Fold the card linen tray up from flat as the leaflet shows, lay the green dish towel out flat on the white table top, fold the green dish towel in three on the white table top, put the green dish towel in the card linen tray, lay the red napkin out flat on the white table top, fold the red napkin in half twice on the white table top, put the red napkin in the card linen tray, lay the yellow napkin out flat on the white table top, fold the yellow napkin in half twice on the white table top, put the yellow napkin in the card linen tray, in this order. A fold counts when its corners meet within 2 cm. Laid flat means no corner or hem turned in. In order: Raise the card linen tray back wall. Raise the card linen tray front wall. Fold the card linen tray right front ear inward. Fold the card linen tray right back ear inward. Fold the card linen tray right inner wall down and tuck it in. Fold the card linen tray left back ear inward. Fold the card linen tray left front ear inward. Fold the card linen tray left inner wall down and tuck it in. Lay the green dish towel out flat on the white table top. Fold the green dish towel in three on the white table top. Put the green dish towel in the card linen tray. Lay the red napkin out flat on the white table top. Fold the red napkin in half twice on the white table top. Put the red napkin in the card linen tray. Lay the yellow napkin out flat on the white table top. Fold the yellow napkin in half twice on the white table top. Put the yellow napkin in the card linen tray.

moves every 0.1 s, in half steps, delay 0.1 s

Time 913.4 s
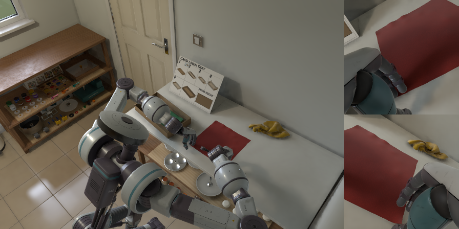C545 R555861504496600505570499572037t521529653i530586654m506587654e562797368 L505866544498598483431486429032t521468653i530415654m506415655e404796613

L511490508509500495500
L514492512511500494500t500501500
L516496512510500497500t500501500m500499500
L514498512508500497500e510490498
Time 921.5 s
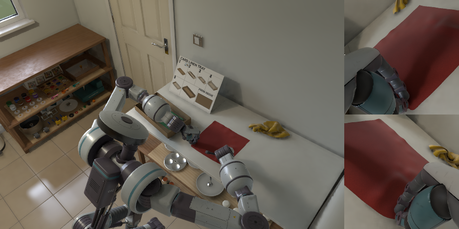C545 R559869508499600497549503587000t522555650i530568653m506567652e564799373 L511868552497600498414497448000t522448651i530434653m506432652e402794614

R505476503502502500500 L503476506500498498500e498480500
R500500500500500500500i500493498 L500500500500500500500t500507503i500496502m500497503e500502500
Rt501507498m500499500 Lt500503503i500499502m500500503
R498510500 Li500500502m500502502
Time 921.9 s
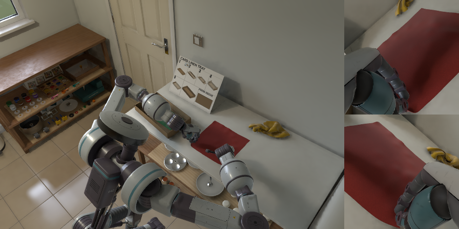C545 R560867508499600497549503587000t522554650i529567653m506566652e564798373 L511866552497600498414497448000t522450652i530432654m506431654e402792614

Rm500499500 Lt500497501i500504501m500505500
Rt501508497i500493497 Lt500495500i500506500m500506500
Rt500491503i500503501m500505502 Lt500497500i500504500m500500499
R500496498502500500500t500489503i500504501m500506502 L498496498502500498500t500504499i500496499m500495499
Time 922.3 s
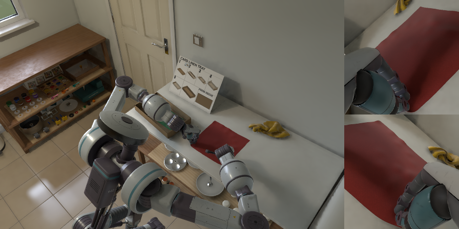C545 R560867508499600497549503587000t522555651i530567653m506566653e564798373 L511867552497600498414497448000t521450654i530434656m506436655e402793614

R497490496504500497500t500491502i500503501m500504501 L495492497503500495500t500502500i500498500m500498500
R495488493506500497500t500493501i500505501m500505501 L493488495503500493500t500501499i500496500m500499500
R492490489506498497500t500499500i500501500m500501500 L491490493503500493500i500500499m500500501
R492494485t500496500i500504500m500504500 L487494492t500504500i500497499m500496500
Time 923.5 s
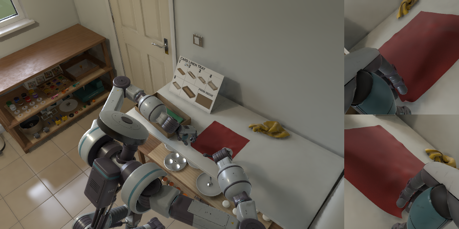C545 R557865503501600501549499587033t521531653i530585654m506585654e560798365 L506865549502600501414502448029t521466653i530417654m506417654e398793614

hold
Rm500501500 Lt501500500i499500500m500501500
R503492510500504502500t500499500i500501500 L511492504498494500500t500501500i500499500m500499500e510490498
R510482525501512504500 L524482511496488499500t501500500m500499500e519486495
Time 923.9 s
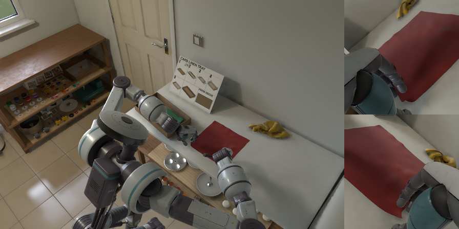C545 R557864503500600501549499587035t521530653i530585654m506586654e560798365 L506865549502600501415502448034t521470653i530415654m506415654e398793614

R518478538501518506500t500498500i500502500m500502500 L537480519496482499500t500502500i500497500m500497500e527488494
R525484543501520504500t500499500i500501500m500501500 L545486528496480501500t500501500i500499500m500499500e530494495
R532492550498518502500t500498500i500502500m500502500 L552492537496482501500t500503500i500498500m500498500e533496493
R539498555498516500500t500499500i500501500m500501500 L555498544498484502500t500501500i500499500m500499500e533498493
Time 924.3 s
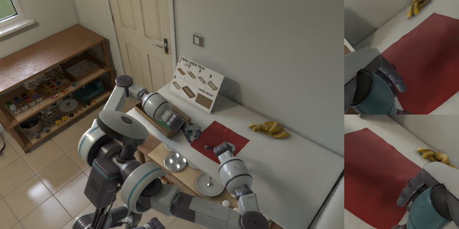C545 R560861511497600502559500581038t521529653i530587654m506587654e564797372 L514861554502600498422500438038t521471653i530413654m506413654e403791613

R545498558498516500500t500497500i500503500m500502500 L560498551500484502500t500503500i500498500m500498500e535498493
R547500558498516498500i500502500m500502500e522496567 L559500554500484502500t500502500m500498500e535500491
R544504552498512498500 L554502548502488502500e533500491
R539502547497508496500 L545504542e525500492
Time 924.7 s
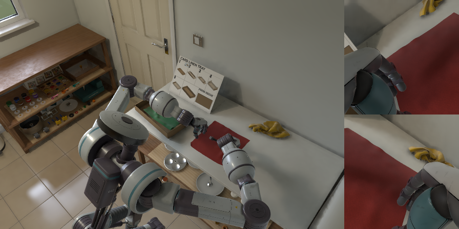C545 R570861522497600500568502574043t521526653i530590654m506589654e569798386 L526861564500600497429498429042t521473653i530411654m506411654e411791612

R532512540 L536512535502496500500e519504495
R530518536499500496500 L531516534502498500500
R522516523 L522512525
R512506510500500498500 L510504511502500500500
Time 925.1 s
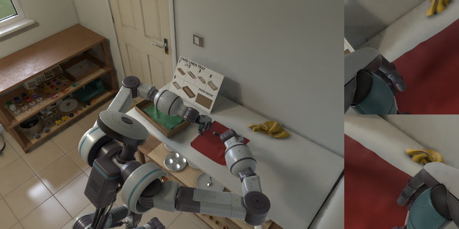C545 R577863530498600499569502572043t521526653i530590654m506590654e571798396 L534864571499600498431498428043t521474653i530411654m506410654e415792610

hold
hold
R500506500 L498504500
R500512502 L498510500
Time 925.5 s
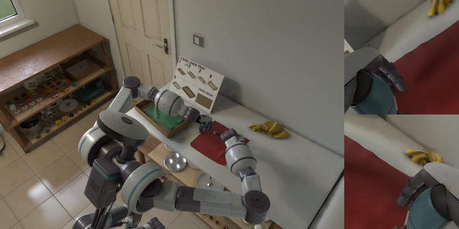C545 R577863531499600499569502572043t521526653i530590654m506590654e572798397 L534863572499600499431498428043t521474653i530411654m506410654e416792610

R500516502 L500514500
R500514502 L500512498
R502514502 L500514498
R502512502 L498514498
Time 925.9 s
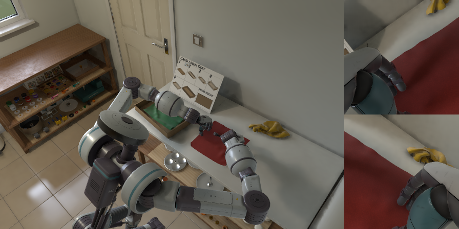C545 R577867531498600498569502572043t521526653i530590654m506590654e572800398 L534866572499600499431498428043t521474653i530411654m506410654e416793610

R500512502 L498514500
R500510502 L498510500
R500506500
hold
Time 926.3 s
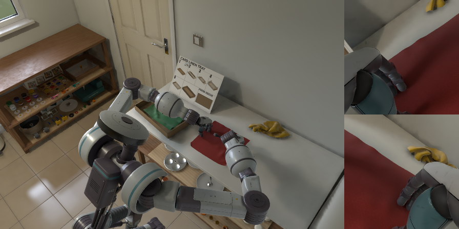C545 R578868532499600499569502572043t521526653i530589654m506590654e572801398 L533868572499600499431499428043t521474653i530411654m506410654e416795610

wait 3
R500506500i500501501 L500504502i500499500
R500508502
L502506502
R500510502 Li500499501
hold
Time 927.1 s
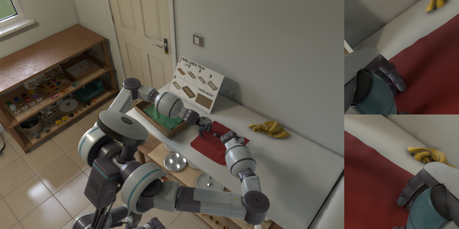C545 R578868532499600499569501572042t521526653i529588655m506590654e572801398 L534868572500600499431499428043t521474653i530411654m506410654e416795610

hold
Ri501503500
hold
Ri501504500
hold
Li500497500
Ri500503501
hold
Rt500502500i500501501m500499500 Lt500499500i500500501m500501500
Rt501502500i499500500 L502508502t500496500i500502500
Rt501507499i500497499m500498499 Lt500499500i500501500
Rt500502500i500497500m500498500 L502510500t500499500i500502500
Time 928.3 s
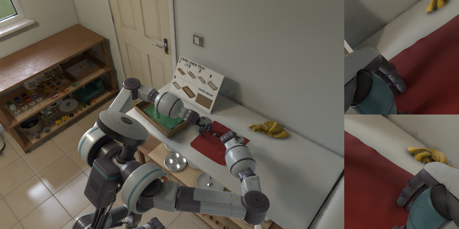C545 R578868532499600499569501572041t521528653i530589654m506589654e572801398 L534868572500600499431499428040t521472653i530412655m506411654e416795610

R502510498t500503500i500498500m500499500 Lt501495499i500505499m500502500
Rt500507499i500495500m500498500 L500510500t501488497i500509498m500504499
Rt501515497i500490498m500495499 Lt501484497i500511498m500505499
Ri500490498 Lm500504499
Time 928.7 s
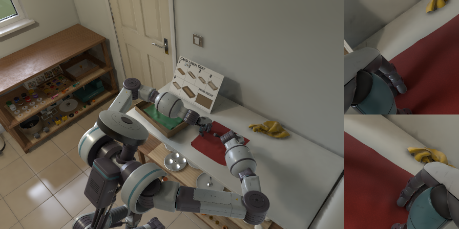C545 R578868532499600500569501572032t522534652i530586654m506587654e572801398 L534869572500600499431499428028t522464652i530418653m506414653e416795610

Rt500495501i500502501m500500501 Li500505500m500503500
Ri500505502m500501501 Lt499511503i500492502m500499502
Rt499491502 Lt499511503i500493502m500498502
Rt500499501i500503501 Lt499508502i500495501
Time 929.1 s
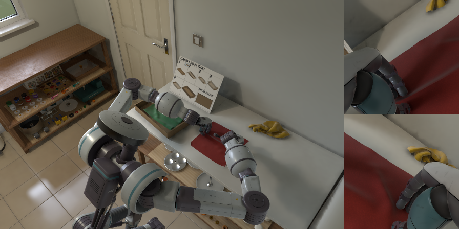C545 R578869532499600499569501572028t522534652i530581653m506584654e572801398 L534869572500600499431499428021t522461652i530422653m506417653e416796610

Rt500508499i500498500m500498500 Lt500504501i500497501m500501501
Rt501514497i500494499m500496499 Li500497501
Rm500496499 Lt500504501
Rt501510497i500493498m500496499 Lt500500501i500500501m500502501
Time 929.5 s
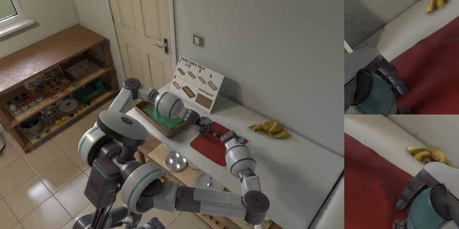C545 R578869532499600499569501572016t522543651i530578653m506581653e572801398 L534868572500600499431499428027t521466653i530419654m506418654e416795610

Rt500505499i500496499 Lt500494499i500502500m500501500
Rt500501500i500499500 Lt501487497i500506499m500503499
Rt499497502i500502501m500500501 Lt501486496i500508498m500504498
Rt500500501i500499501m500498501 Lt501487497i500508498m500505499
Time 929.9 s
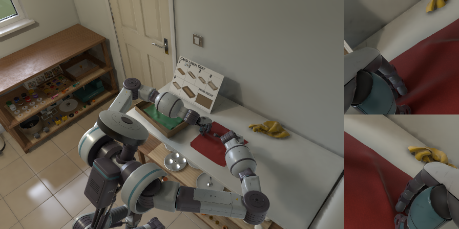C545 R578869532499600499569502572007t523549650i529573652m506578653e572801399 L534869572500600499431499428017t522458652i530422654m506420654e416795610

hold
Rt501506498i500496499m500496499 Lt500495499i500504499m500503500
Rt500504499i500497500m500497500 Lt500496499i500503499m500502500
Rt500506498i500496499m500497499 L500508500t500496499i500504499m500502500
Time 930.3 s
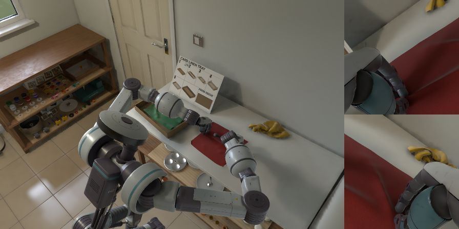C545 R578869532499600499569502572003t523550650i529571652m506575653e572801399 L534869572499600499431499428001t523448649i530429652m506425652e416796610

Ri500496499 Lm500502500
Rt501506499i500495499m500498500
Rm500498500 Lt500496499i500504499m500502500
Rt501504499
Rt501505499i500496499m500497500 Lt501495499i500505499
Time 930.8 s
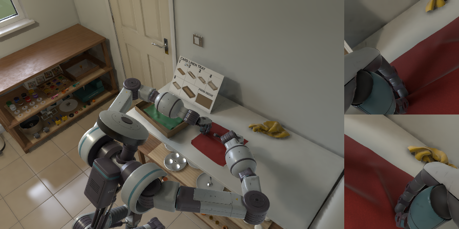C545 R578869532499600499569502572000t522553650i530569652m506572653e572801399 L534869572500600499431499428000t522448650i530429652m506427652e416796610

Rt501506498i500495499 Lm500502500
L500510500
R500508500t501506498i500494498m500498499 Lt500494498i500506499
Rm500498500 Lm500502500
R500502500500500500500 L502502502500500500500
Lt501493498i500506498m500503499
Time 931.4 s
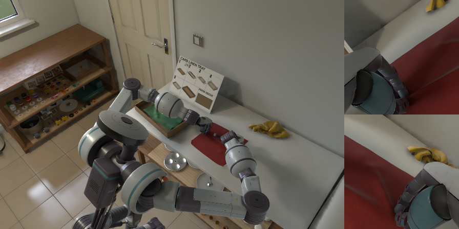C545 R578869532499600499569502572000t522554650i530568653m506568652e572801399 L534869572500600499431499428000t522448650i530430653m506428653e416796610

Rt501507498i500494498
Li500506498
Lt500492497
Ri499493498m500499500
R502500502
R502496500t500502499i500496499m500501500
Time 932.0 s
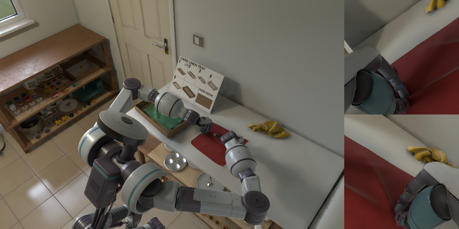C545 R578869532499600499569501572000t522554650i530568653m506567653e572801398 L534869572500600499431499428000t523448651i530430653m506429653e416796610

R502494500t500493502i500502501m500505502
R500492500502500498500t499485503i500508501m500509502
R498492500t500490502i500505501m500505501
R498494498t500491501i500506500m500505500
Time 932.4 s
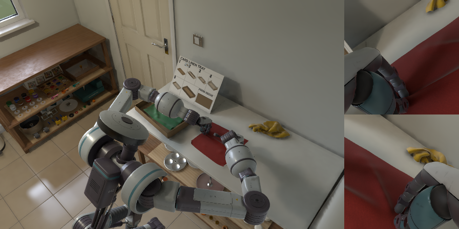C545 R578867532500600500569500572007t521545653i530572654m506573654e572801398 L534869572500600499431499428000t523448651i530430653m506429653e416796610

R497496496t500497500i500501500m500501500
R495500495t500495500i500504500m500504500
R493500495t500498500i500502500m500502500
R493500495502500500500t500495500i500505500m500505500
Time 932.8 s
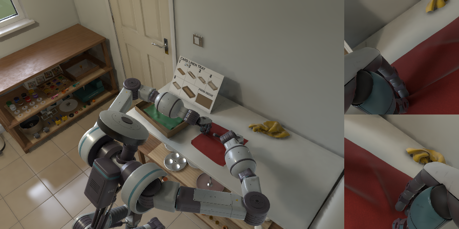C545 R577867531500600500569500572017t521539653i530576654m506577654e571801397 L534869572500600499431499428000t523448651i530430653m506429653e416796610

R493500495t500493500i500507500m500507500
R495504497t500490500i500510500m500510500
R498506500t500490500i500510500m500510500
R500508500
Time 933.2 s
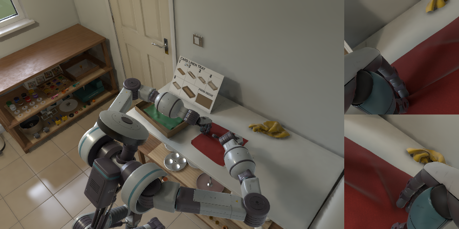C545 R576867530500600501569499572034t521531653i530585654m506586654e571801396 L534869572500600499431499428000t523448651i530430653m506429653e416796610

R502508500
R502508498
R500508498
R498508498
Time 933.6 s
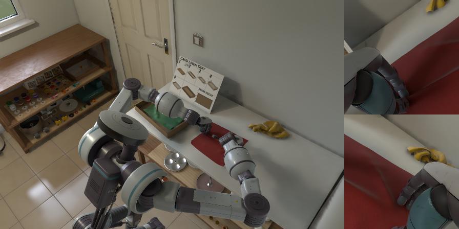C545 R576869530500600501569499572044t521526653i530590654m506591654e571802396 L534869572500600499431499428000t523448651i530430653m506429653e416796610

R500508500500500498500
hold
Rt500498501
hold
hold
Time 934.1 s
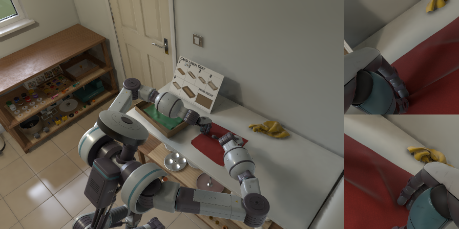C545 R576868530501600501569499572044t521526653i530590654m506591654e571802396 L534869572500600499431499428000t523448651i530430653m506429653e416796610

R500510500
Rt501498500
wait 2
R502510500500500502500t501497501
R502510500498500502500t501500500m500499500
Rt501502500i500499500
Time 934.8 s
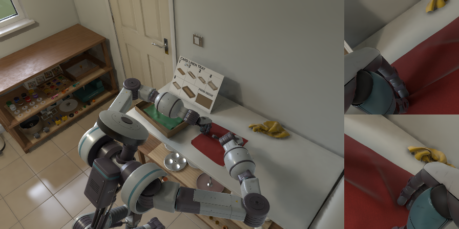C545 R576869530499600500569500572044t521526653i530590654m506590654e571802396 L534869572500600499431499428000t523448651i530430653m506429653e416796610

R500510500498500500500t501509499i500495500m500498500
Rt501516497i500491499m500496499
Rt501516497i500490498m500495499
R498510498i500491498m500495499
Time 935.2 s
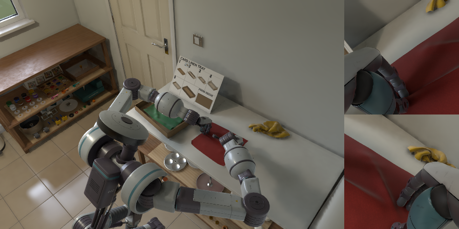C545 R576869530500600500569500572029t522537651i530585654m506587653e571802396 L534869572500600499431499428000t523448651i530430653m506429653e416796610

Rt499489502i500505501m500501501
Rt499490503i500506502m500503502
Rt499489502i500507502m500503502
Rt500496501
